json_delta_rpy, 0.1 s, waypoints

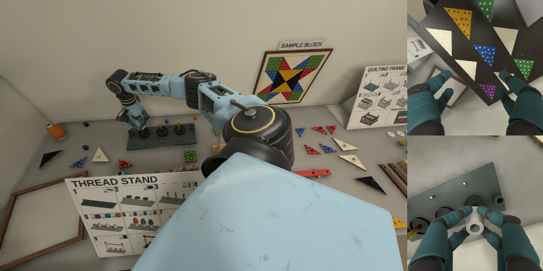R 568 -377 88, 0 0 -100, 98 21 0, 6, tips 19 -12 130, 19 11 130, -19 10 130, -19 -10 130. L 434 316 313, 0 0 -100, 13 99 0, 80, tips 18 48 131, 19 -48 131, -19 -49 131, -19 48 131. Base. Head -64 52. Camera 87 -67 635, 27 -55 -79, -90 -44 0

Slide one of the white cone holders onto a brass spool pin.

{"right": {"position": {"x": 0.0, "y": 0.0, "z": -6.0}, "grip": 0.00, "thumb": {"thumb_x": -1.7, "thumb_y": 13.1, "thumb_z": -5.4}, "index": {"index_x": 2.0, "index_y": -19.0, "index_z": -10.0}, "middle": {"middle_x": 2.0, "middle_y": -20.0, "middle_z": -10.0}, "ring": {"ring_x": 2.0, "ring_y": 18.0, "ring_z": -9.0}}, "left": {"position": {"x": -0.3, "y": -0.1, "z": 0.2}, "rotation": {"roll": 0.1, "pitch": -0.1, "yaw": 0.4}, "thumb": {"thumb_x": 0.0, "thumb_y": 0.2, "thumb_z": 0.0}, "index": {"index_x": 0.0, "index_y": 0.0, "index_z": -0.1}, "middle": {"middle_x": 0.0, "middle_y": 0.0, "middle_z": -0.1}, "ring": {"ring_x": 0.0, "ring_y": 0.0, "ring_z": -0.1}}, "base": {"forward": -0.3, "left": -0.4, "turn_left": 0.0}, "head": {"pan": 0.2, "tilt": 0.1}}
